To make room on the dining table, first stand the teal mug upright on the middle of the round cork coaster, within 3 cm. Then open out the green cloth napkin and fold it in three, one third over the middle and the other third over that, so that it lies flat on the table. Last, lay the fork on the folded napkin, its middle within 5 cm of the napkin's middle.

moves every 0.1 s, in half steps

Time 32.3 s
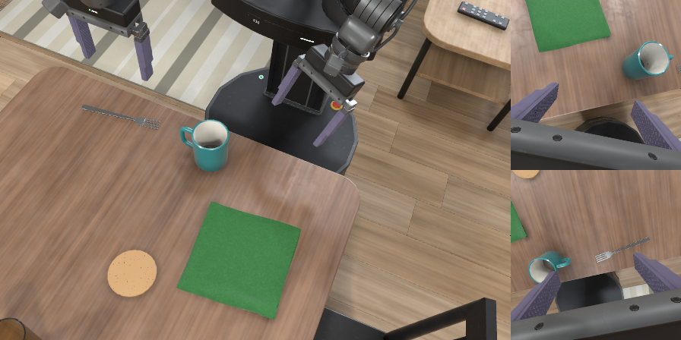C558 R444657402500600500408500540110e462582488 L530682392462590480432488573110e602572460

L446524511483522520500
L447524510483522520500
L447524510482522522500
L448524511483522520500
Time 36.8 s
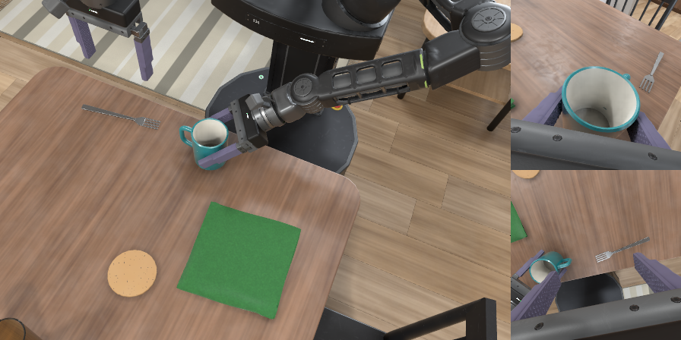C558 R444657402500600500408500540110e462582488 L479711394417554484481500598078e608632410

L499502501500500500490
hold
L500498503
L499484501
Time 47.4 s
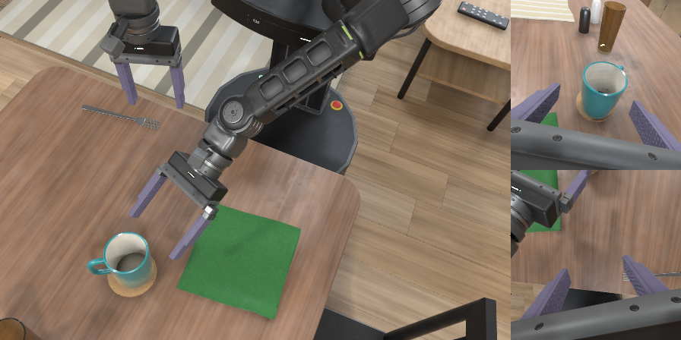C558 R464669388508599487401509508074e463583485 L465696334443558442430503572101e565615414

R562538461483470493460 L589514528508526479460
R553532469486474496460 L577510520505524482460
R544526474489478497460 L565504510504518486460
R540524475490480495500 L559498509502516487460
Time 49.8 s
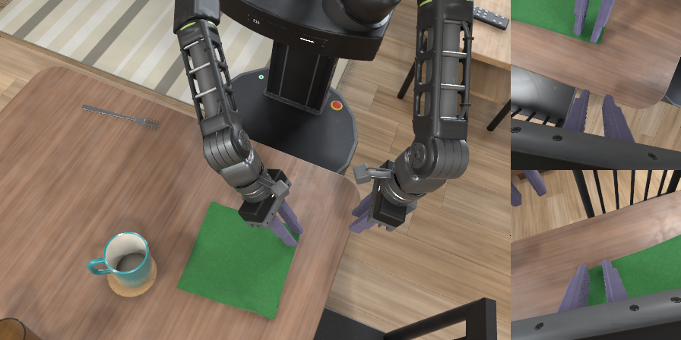C558 R532719345554580473454501411022e477639446 L560702347480598506528500596022e573596423

hold
R499502511
hold
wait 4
L497498503
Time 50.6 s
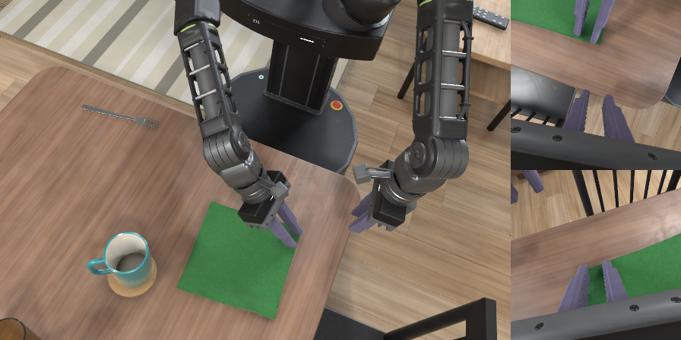C558 R532720344554580473454501411022e478640446 L560702347480598506528500596022e573596423

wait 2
L498500504
hold
R499500511499500499490
R499500511499500499490
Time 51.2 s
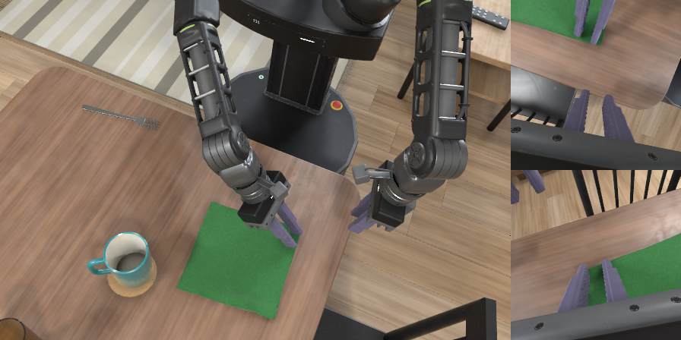C558 R532720344555579473454501411022e477640446 L559702347480598506528500596022e573596423

R499500511500500500490
R499500511500500500490
R501500513500500500494
R501500513499500501494
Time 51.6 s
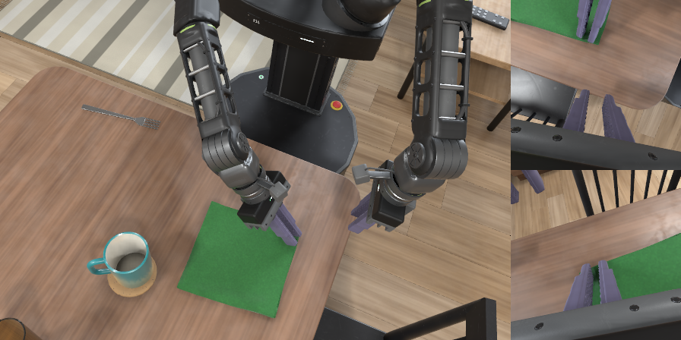C558 R532720344555579473454501411012e478641446 L559702347480598506528500596022e573596423

R501500513499500501494
hold
R499500511500502500495
hold
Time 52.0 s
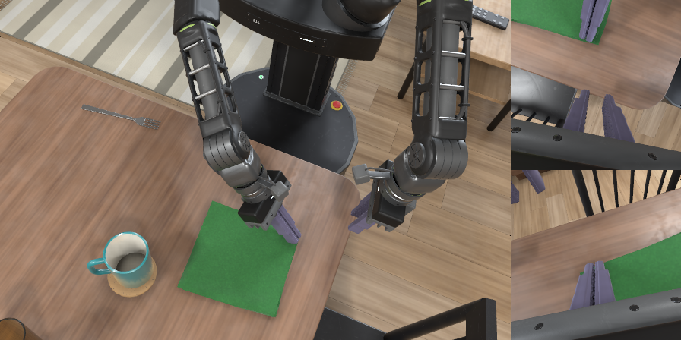C558 R532720345554580473454501411002e477640446 L559702347480598506528500596022e573596423

hold
hold
hold
hold
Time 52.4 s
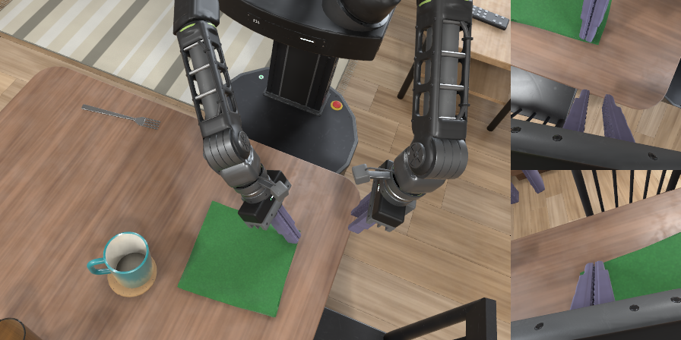C558 R532720345554580472454501411002e477640446 L559702347480598506528500596022e573596423

R495492510
R484474503
R472460498500502500500
R468460497500508500500
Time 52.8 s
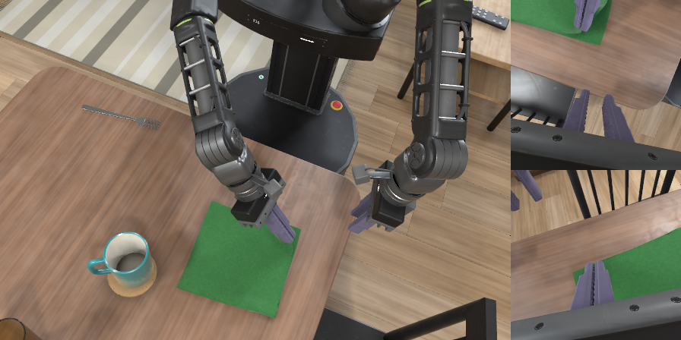C558 R528714342553580472452501412002e477639446 L559702346480598506528500596022e573596423

R468470494500518500500
R465480491500528500500
R462484491500534500500
R459488491500536500500
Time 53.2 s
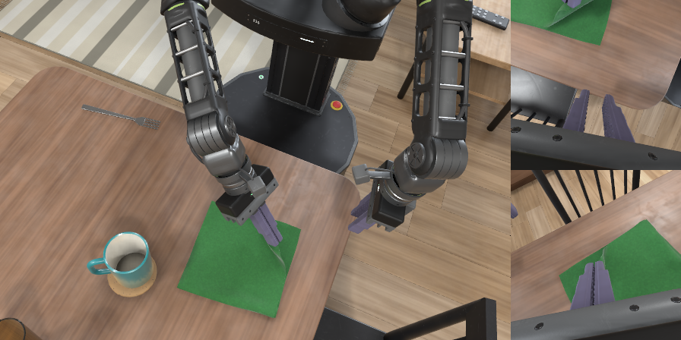C558 R520710338546580461434501425002e473632448 L559702347480598506528500596022e573596423

R460490488501536501500
R460488488501536501500
R460488488500536503500
R459490491500536503500
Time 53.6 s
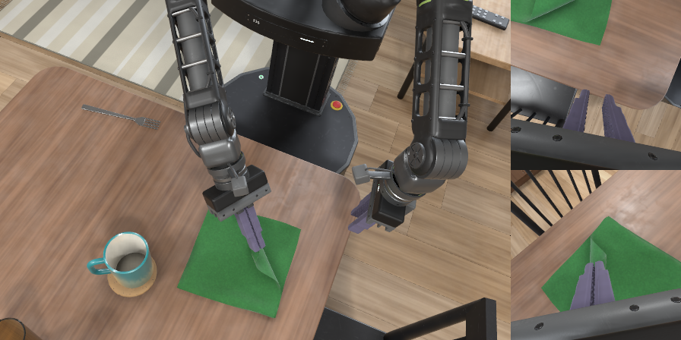C558 R511708334532581451416501446002e473624450 L559702347480598506528500596022e573596423

R459490491501536501500 L491502505
R458488489501536501500 L469512504
R457490490501536501500 L445522504
R457490490501538501500 L428530503
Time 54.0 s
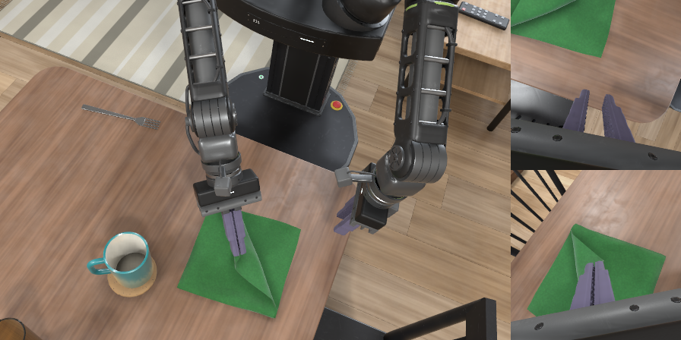C558 R503706331519582446405501468002e477619450 L553704347480598506528500596022e570598422

R458492492500536503500 L418536504499500499500
R462492493500534503500 L416536505e453562475
R463492495501532501500 L423532504
R472494498501526501500 L442524504
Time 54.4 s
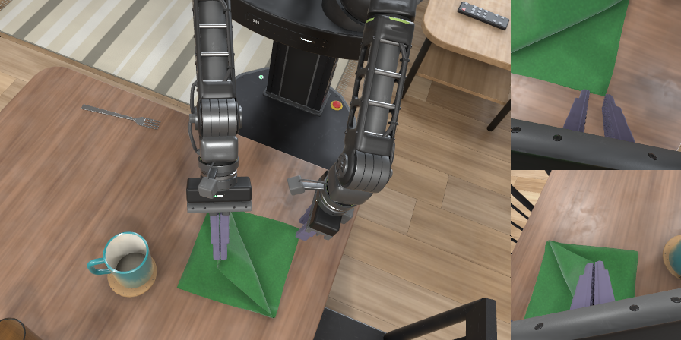C558 R493704327502583444400500496002e484618450 L533713346481598506528500596022e560605420

R483496502500516500500 L464514505
L484506503
R495500510500502500500
R497500508
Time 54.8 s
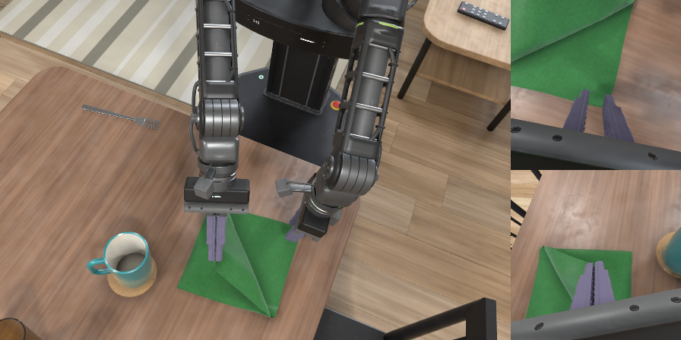C558 R492703327499583444400500501002e486618449 L530714346481598506528500596022e558607420

hold
hold
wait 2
R499500511
L501498504
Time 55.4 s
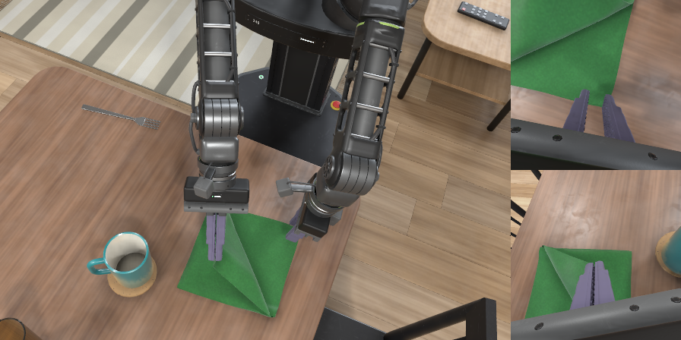C558 R491703327499583444400500501002e486618449 L530714346481598506528500596022e558607420

R499500508
L501500504
hold
L500502506
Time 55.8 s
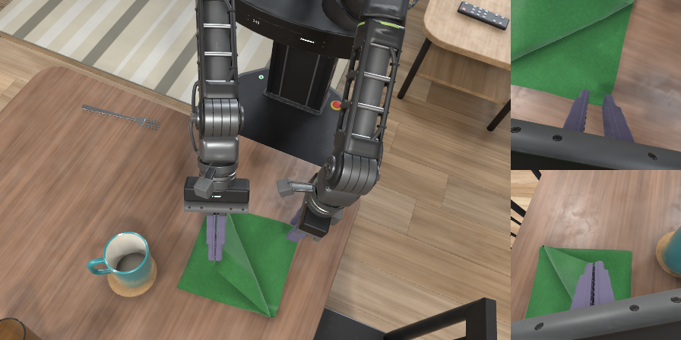C558 R491703327499583444400500501002e486618449 L531714346481598506528500596022e558607420

L494510505
L487522506
L490526506
L496522504
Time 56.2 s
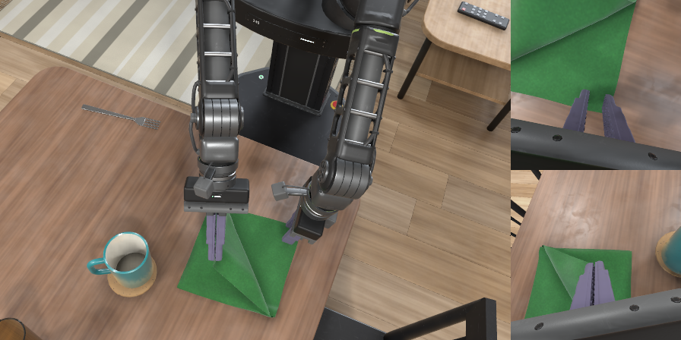C558 R491703327499583444400500501002e486618449 L529718347481598506528500596022e557609419

L498518504
L500516506
L500510506
hold
L501504504500500500490
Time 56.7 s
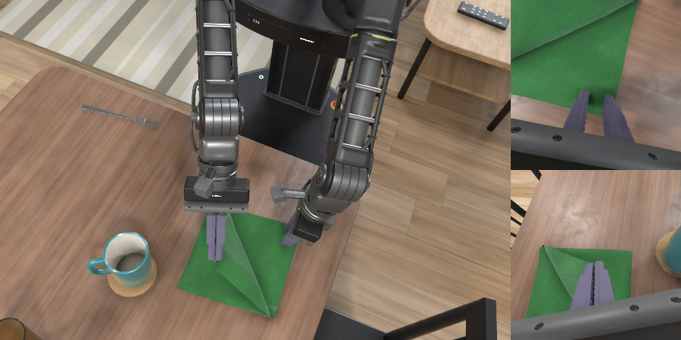C558 R492703327499583444400500501002e486618449 L529721346481598505528500596022e557611418

L501504504500500500490
L500504506500500500490
hold
hold
L501504504500500500492
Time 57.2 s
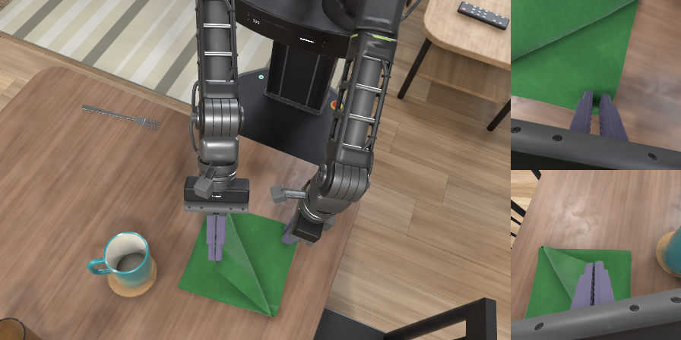C558 R491703327499583444400500501002e486618449 L529721346480598505528500596013e557611418

L501504504500500500494
L501504504500500500494
L502504506500500500494
hold
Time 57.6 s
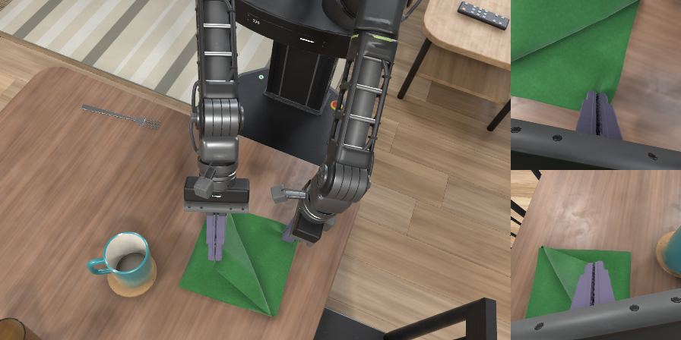C558 R491703327499583444400500501002e486618449 L529721346480598506528500596004e557611418

L501504504500500497495
hold
hold
hold
